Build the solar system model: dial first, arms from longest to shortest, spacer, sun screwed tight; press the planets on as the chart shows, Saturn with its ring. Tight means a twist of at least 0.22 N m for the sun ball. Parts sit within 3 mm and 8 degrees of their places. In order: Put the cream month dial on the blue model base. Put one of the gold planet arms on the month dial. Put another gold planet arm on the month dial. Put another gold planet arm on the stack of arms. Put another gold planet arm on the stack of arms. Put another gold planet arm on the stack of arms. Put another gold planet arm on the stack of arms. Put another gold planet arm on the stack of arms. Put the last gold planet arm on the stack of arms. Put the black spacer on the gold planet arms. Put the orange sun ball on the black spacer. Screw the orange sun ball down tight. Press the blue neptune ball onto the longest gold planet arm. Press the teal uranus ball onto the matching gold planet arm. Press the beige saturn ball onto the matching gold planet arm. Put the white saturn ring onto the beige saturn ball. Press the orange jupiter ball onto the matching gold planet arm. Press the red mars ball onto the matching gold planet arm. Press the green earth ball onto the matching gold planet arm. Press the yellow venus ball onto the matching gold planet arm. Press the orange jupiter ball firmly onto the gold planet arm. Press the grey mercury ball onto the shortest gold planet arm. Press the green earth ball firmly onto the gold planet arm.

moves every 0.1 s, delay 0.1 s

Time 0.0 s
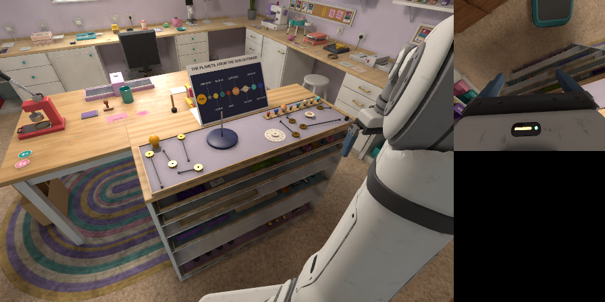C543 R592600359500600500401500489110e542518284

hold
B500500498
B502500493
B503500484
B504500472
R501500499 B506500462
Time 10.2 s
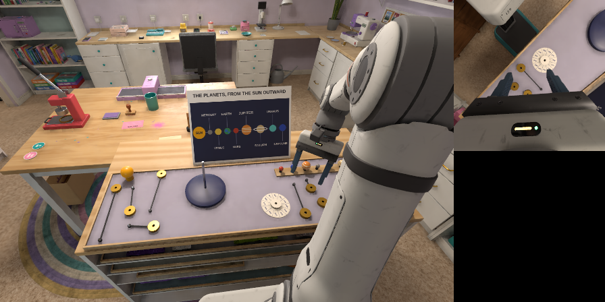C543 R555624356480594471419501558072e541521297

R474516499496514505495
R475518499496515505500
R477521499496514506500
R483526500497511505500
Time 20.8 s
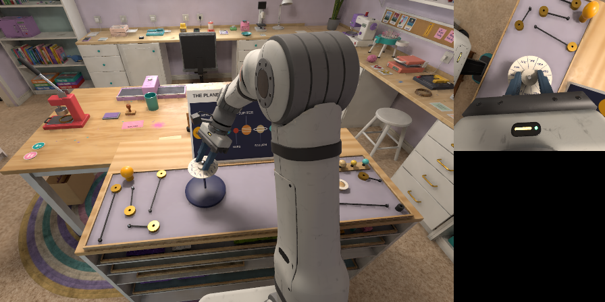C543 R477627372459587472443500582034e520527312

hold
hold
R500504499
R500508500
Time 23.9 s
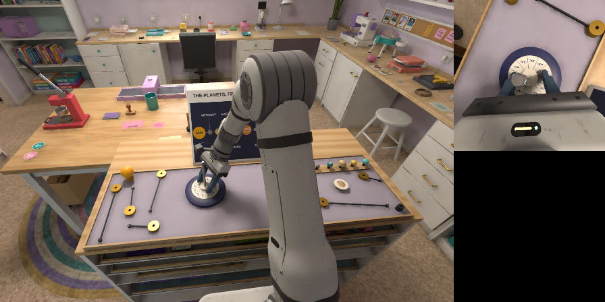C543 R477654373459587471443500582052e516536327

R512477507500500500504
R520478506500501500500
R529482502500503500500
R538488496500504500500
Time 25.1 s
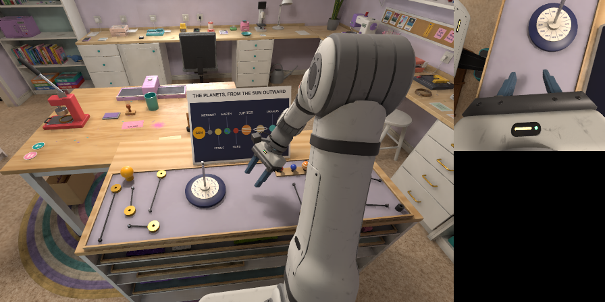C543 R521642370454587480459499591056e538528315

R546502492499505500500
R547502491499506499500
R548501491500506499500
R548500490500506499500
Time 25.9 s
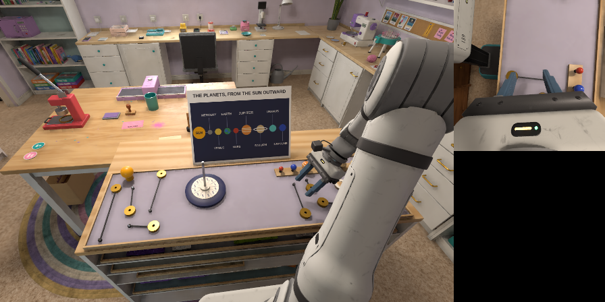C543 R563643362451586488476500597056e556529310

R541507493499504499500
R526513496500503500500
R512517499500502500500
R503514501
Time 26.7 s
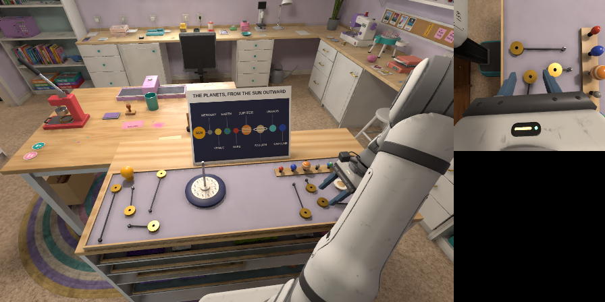C543 R581651359451587491483500599056e568534313

hold
R500504500500500500494
R500509500
R499514500
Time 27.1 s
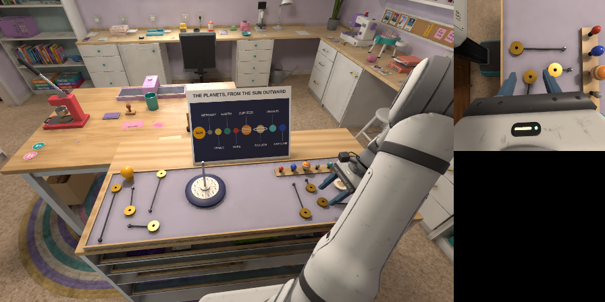C543 R581651359451587492483500599056e568535313

R498516500
R499515501
R500511501
R500507500
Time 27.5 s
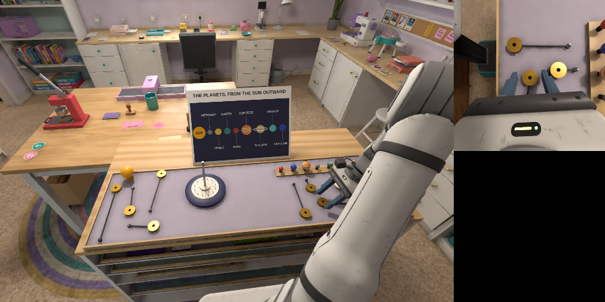C543 R580658359451586491483500599050e570537316

R499505499
hold
hold
R500500500500500500460
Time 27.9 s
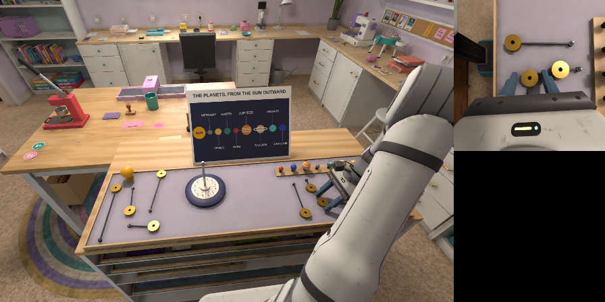C543 R580660359451586491483500599050e571539317

R500500500500500500460
R500500500500500500460
R500499500500500500460
R500499500500500500465
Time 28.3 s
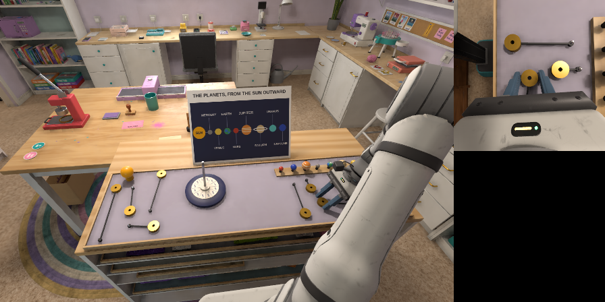C543 R580660359451586491483500599035e571539317

hold
hold
hold
R500495500
R500489500
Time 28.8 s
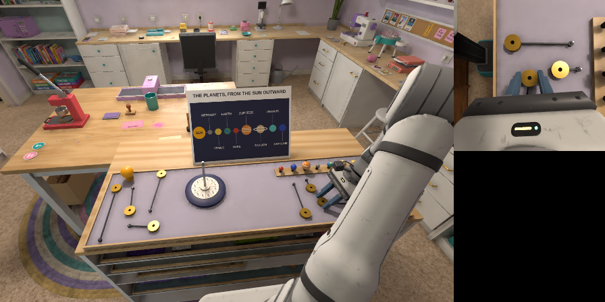C543 R580660359450586491483500599034e571539317

R499482499
R495478500
R484477502
R473478504
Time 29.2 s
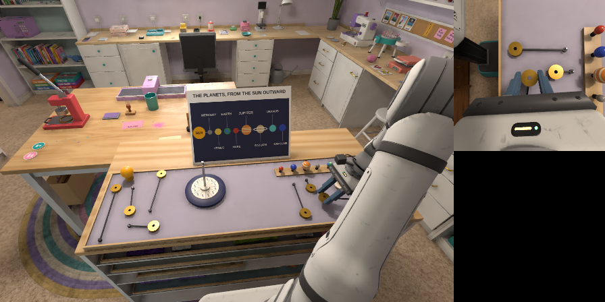C543 R578652359451587492483500599034e568535314

R465480505
R460483506
R458483506
R458482506
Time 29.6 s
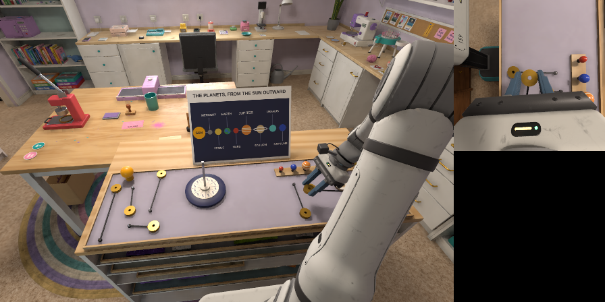C543 R562644362451587491483500599034e558529310

R459481505
R459482505
R459482505
R459482506
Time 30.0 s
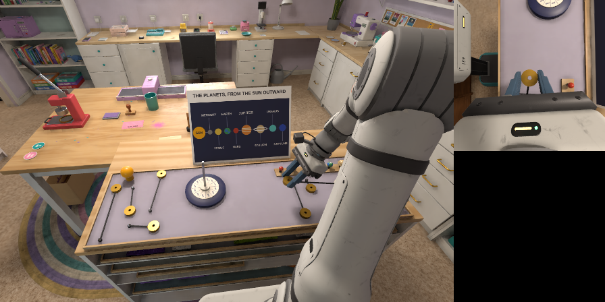C543 R544636364451587491483500599034e547524305

R458482505
R458483505
R458483505
R459482507
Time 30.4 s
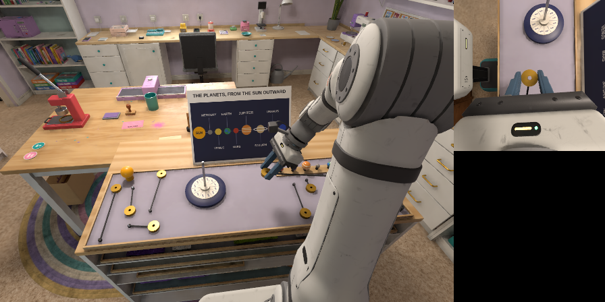C543 R526629366451587491483500599034e539521300

R458482506
R458482505
R458483505
R459484505
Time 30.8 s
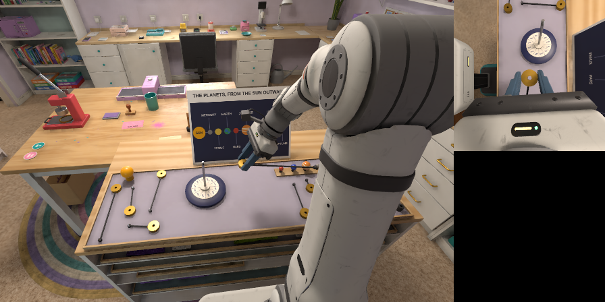C543 R507621369451587491483500599034e533520296

R462488504
R465492504
R468497504
R470500504
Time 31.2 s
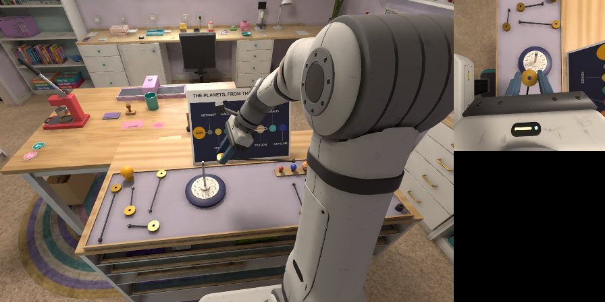C543 R491617371451587491483500599034e528519295

R472502503
R475503503
R482505503
R489506503
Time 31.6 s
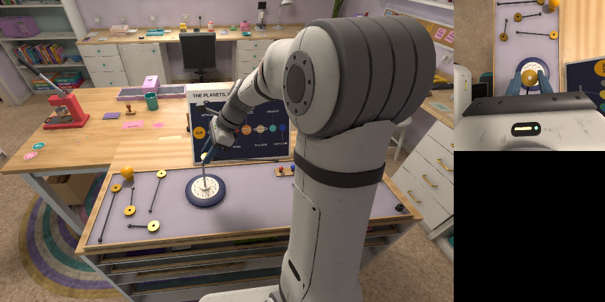C543 R479618372451587491483500599034e525520298

R494505502
R497504501
hold
hold
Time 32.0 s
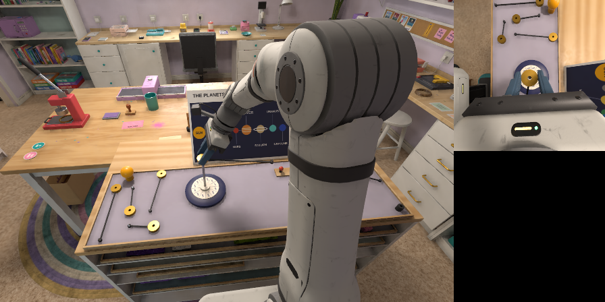C543 R476620373451586491483500599034e523521300

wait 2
R499501500
R499502500
R499502500
hold
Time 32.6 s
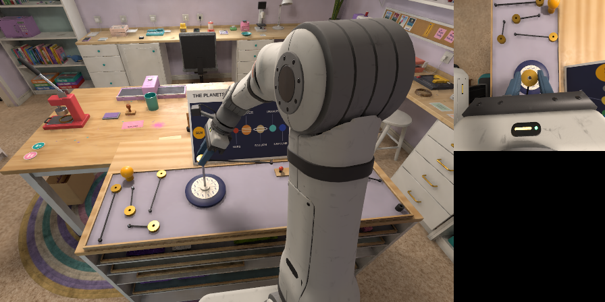C543 R476621373451586491483500599034e523521301

hold
hold
R501501500
R501502500
R500504499
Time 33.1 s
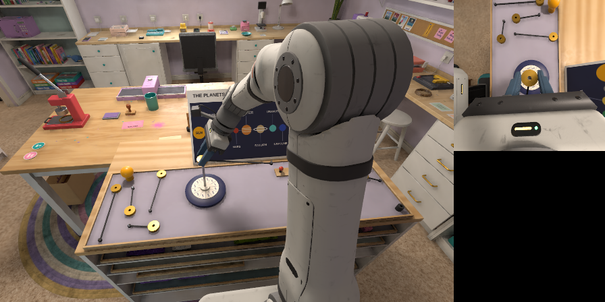C543 R476622373451586491483500599034e523522301

R500506499
R499508500
R499508501
R499507501
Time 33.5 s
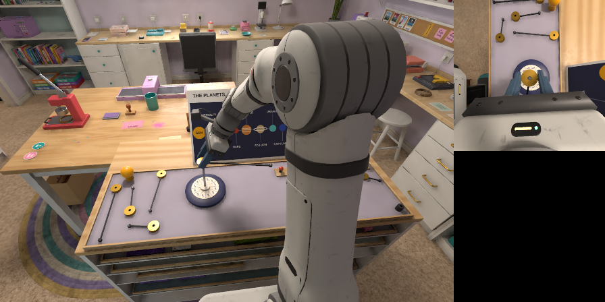C543 R476625373451587491483500599034e523522302

R500505500
R500504500
R500503500
hold
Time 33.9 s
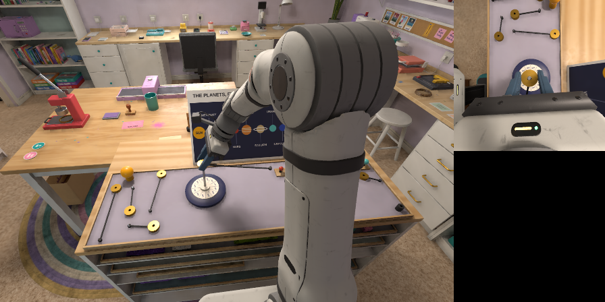C543 R476627373451586491483500599034e522523304

hold
hold
R500504500
R500509500
R500515500
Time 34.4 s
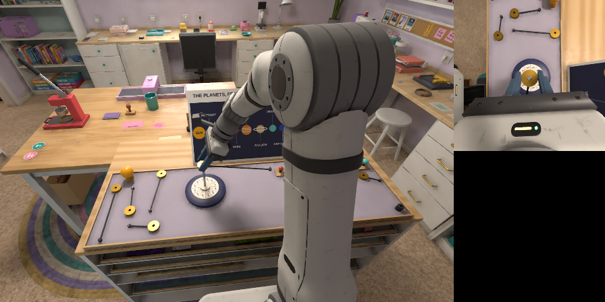C543 R476628373451586491483500599034e522523304

R500519501
R500521500
R500522500
R500523500
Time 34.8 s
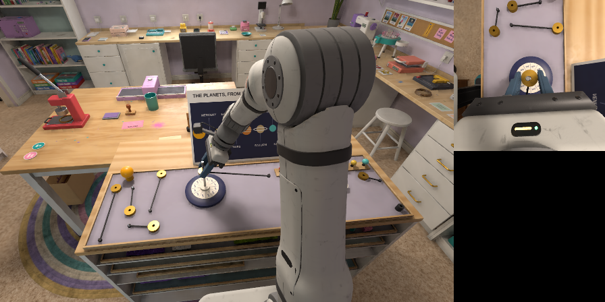C543 R476637373450586491483500599034e521525309

R501523500
R501523501
R501523501
R501518501
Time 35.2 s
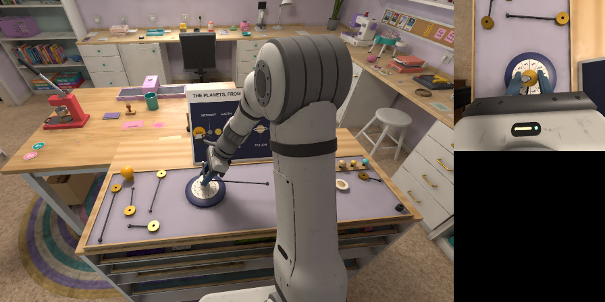C543 R476647373450586491483500599034e520528315

R501512502
R501507501
R501504501
hold
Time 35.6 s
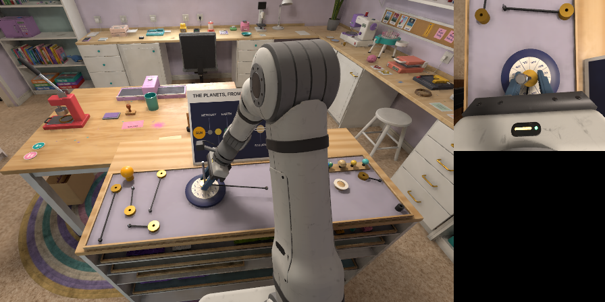C543 R476652373450586491483500599034e519531319

hold
hold
R501500501501500499516
hold
R501499501500500500500
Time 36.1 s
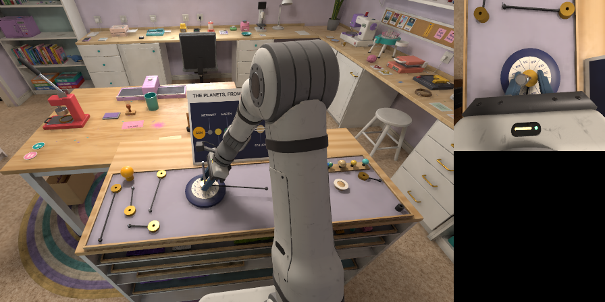C543 R476653373451587492483500599037e519531320

hold
hold
hold
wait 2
R500491500
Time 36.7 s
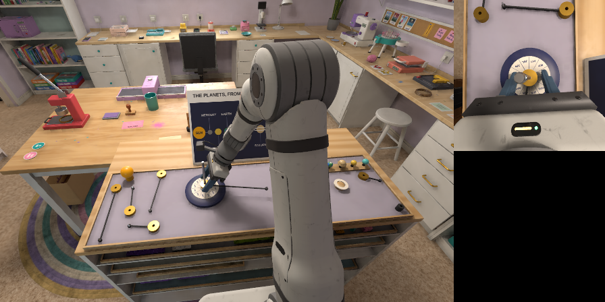C543 R477653373451587491483500599050e519531320

R501481500
R502471501
R502465502
R503459501
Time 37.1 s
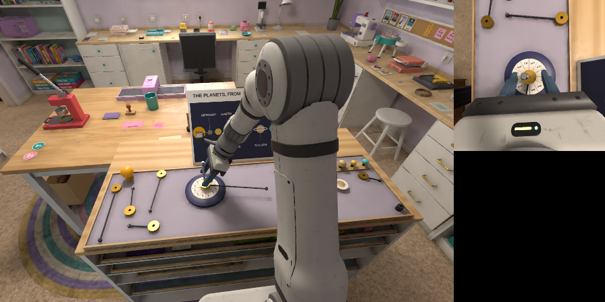C543 R477643374451587492483500599050e520528315

R503455500
R504453500
R503456499500499500500
R499466498500493500500
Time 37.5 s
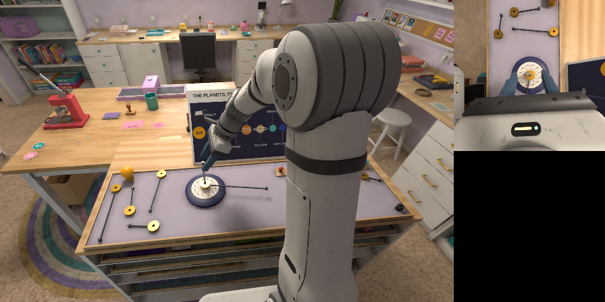C543 R479624374451587492483500599050e523523304

R494478497500486500500
R491489497499482500500
R490495497499482500500
R490499496500482500500
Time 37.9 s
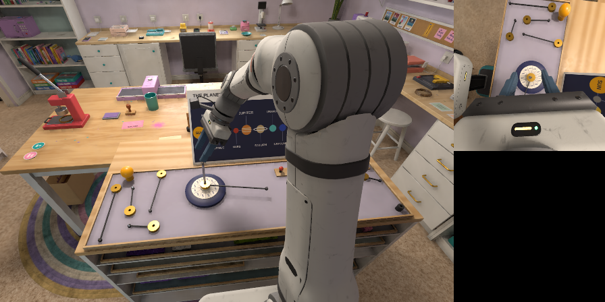C543 R476615373454587481463500593050e523522302

R490500495500483500500
R490500496500483500500
R490500497500482501500
R490501496500482500500
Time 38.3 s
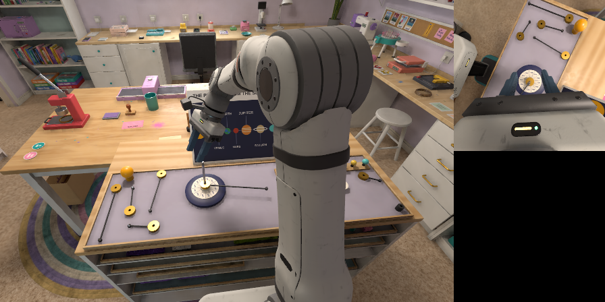C543 R471615371461587470440500580050e519524307

R490502496500483500500
R490501496500483500500
R490501497499483500500
R490501497499482500500
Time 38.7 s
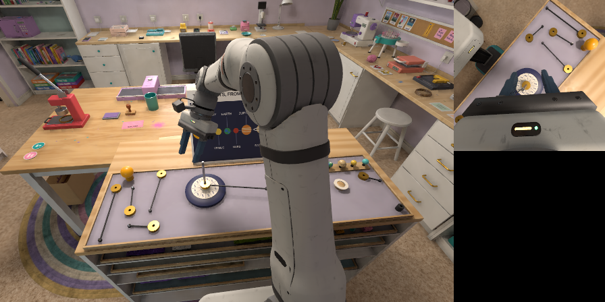C543 R467615370470587461421500561050e515527312

R490501497500482500500
R490501497500483500500
R490500497500483500500
R490500497500483500500
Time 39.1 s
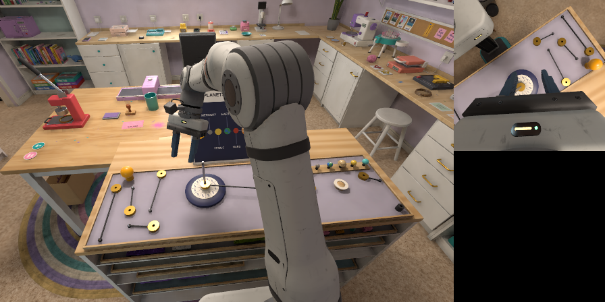C543 R463616368482587454407500538050e510531316

R490500497500483500500
R490501497500483500500
R491500497500482500500
R491500497500482500500
